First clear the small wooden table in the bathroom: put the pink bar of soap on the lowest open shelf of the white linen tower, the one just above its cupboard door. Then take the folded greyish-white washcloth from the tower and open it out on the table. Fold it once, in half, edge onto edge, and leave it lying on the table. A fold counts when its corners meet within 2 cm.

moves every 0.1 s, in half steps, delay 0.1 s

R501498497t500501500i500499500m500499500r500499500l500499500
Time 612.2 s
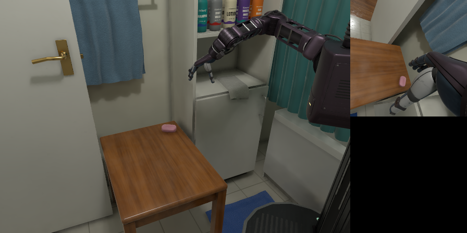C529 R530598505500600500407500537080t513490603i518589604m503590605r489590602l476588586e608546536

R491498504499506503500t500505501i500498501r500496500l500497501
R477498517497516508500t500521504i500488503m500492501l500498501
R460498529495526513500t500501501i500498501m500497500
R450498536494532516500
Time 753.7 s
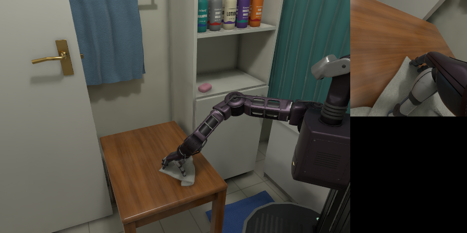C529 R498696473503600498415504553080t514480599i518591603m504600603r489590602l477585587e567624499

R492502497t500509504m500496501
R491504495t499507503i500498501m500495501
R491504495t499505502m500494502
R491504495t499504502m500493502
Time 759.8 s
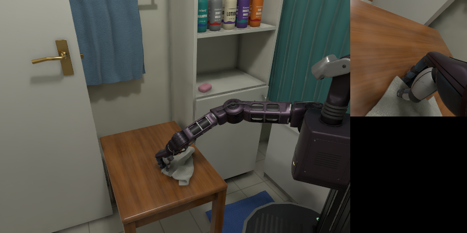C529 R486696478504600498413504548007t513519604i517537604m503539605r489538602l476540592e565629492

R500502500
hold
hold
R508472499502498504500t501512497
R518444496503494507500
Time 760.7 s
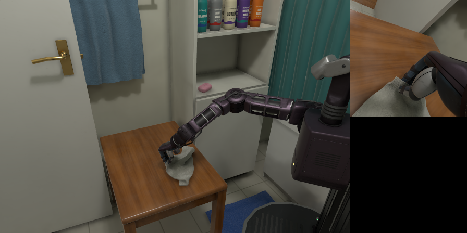C529 R492682477499600500409499542003t513522604i517538604m503538605r489538602l476540592e570616503

R575446490500476500500
R580458488499474498500
R585466488499472498500
R586476487501470497500
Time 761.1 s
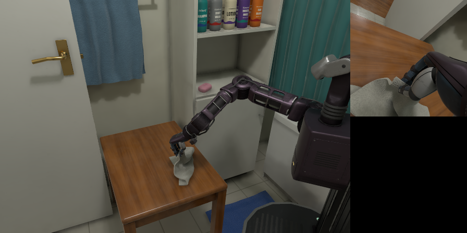C529 R505673476499600500404499529003t513522604i517537604m504538605r489538602l476540592e577609512

R586494487501470497500
R586512487501470497500
R586526487499472498500
R585534488499472498500
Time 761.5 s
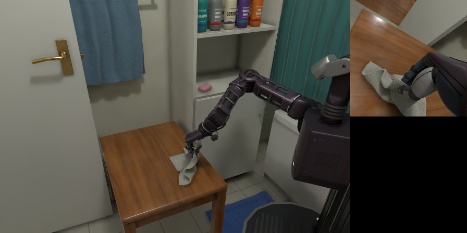C529 R522671474499600500400499509003t514522604i517537604m504538605r489538602l476540592e586606522

R578544489499474498500
R570552490499476498500e528528527
R559560491499480498500
R551564490500482500500
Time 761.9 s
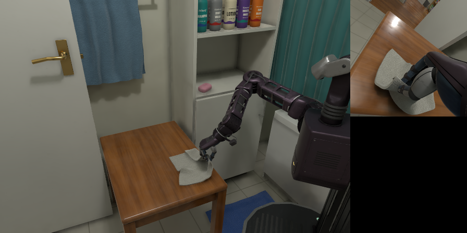C529 R537680472499600500400499491002t514522604i517537604m504538605r489538602l476540592e593611529

R539560493500486500500
R531550495501490497500
R518528496
R507510497500498500500
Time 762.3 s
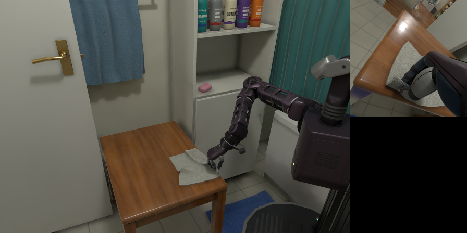C529 R546691470500600500402500481002t514522604i517537604m504538605r489538602l476540592e595619531

hold
R500500500
hold
R503492501500498504500
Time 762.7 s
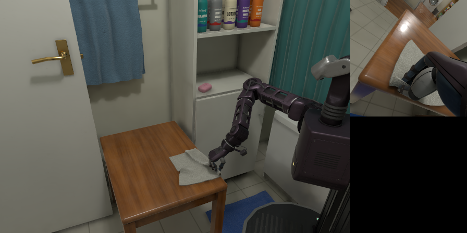C529 R547692470500600500402500480002t514522604i517537604m504538605r489538602l476540592e595621531

R507476501497496512500
R510462502496494520500
R512458503495492522500e550512528
R514462502495492522500e553518529
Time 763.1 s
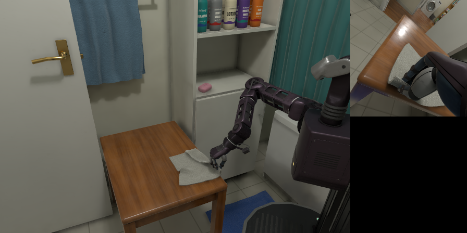C529 R548687471491600498403490478002t514522604i517538604m504538605r489538602l476540592e602621535

R518470505495492522500
R519478507495492522500e561534523
R520486506492492521500e576564523
R521494504492492521500e591598516
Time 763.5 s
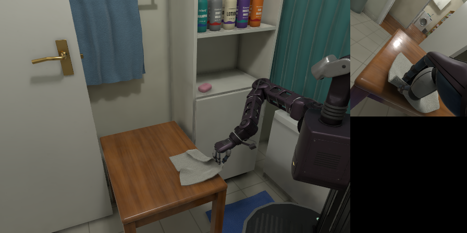C529 R551682472476597493407475473002t515523604i517538604m504538605r489538602l476540592e614628540

R521500504493492519500e598614504
R521506508495494518500e599610491
R519512509495496518500e597600481
R521516508495496518500e592588471
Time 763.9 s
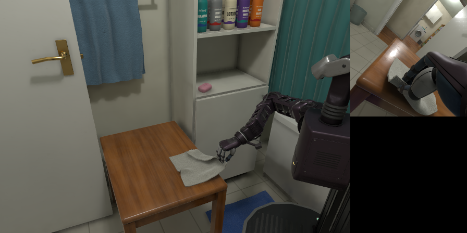C529 R554682473465593487412462470002t515523604i517538604m504538605r489538602l476540592e633649539

R520522506495494518500e592578465
R524534505495494518500e596574455
R526544504493494519500e595564448
R528550503493494519500e587548450
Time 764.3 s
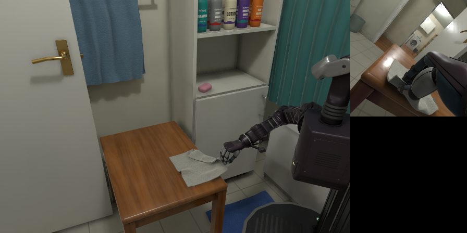C529 R558685474456588483418452468002t515523604i518538604m504538605r489538602l476540592e646661534

R524550500494496516500e569534458
R515534500e540520473
R506516499499500503500
hold
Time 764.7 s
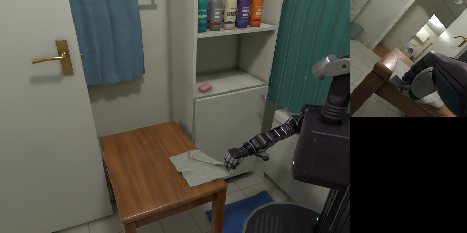C529 R562694474447582478424443468002t515523604i518538604m504538605r489538602l476540592e660668526

R499500498
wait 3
R499500498
hold
R497500499
hold
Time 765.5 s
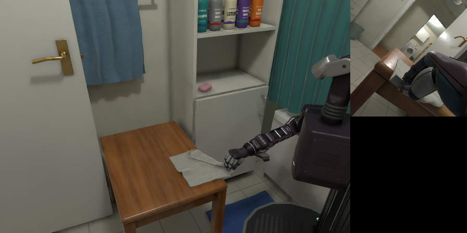C529 R562694474447582478425443468002t515523604i518538604m504538605r489538602l476540592e660669525

R499500498
hold
Rt499510498i499496499m500499499r500502500l500502500
Rt498505499i500505501m499507500r500507500l499508501
Rt498500500i500511501m499513500r499515500l499518501
Rt498497500i501518501m500515500r500516500l500517500
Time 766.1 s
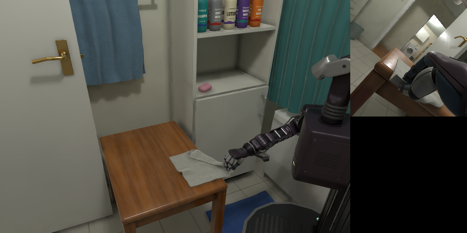C529 R562694474447582478425443468003t515524604i517540605m504541605r489541602l476542592e660669525

Ri500517500m500513500
Ri500509500r501506500l501505499
Rr500503500
Rl501501500
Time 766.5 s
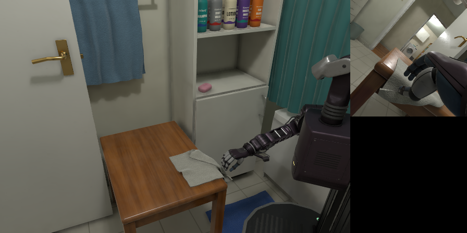C529 R562694474447582478425443468023t513521604i518558605m503557605r490557602l476559592e660669525

hold
hold
hold
hold
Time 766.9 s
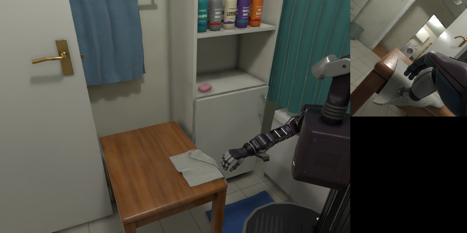C529 R562694474447582478425443468024t513521604i518558605m503558605r489558602l477560592e660669525

R506494504505496487500t500495500i500505500m500505500r500506500l500505500
R511488510512494473500t500483500i500517500m500516500r501513501l500517499
R507480516517494464500t500483500m500516500r500517500
R497474517519496459500t500488500i500511500m500511500
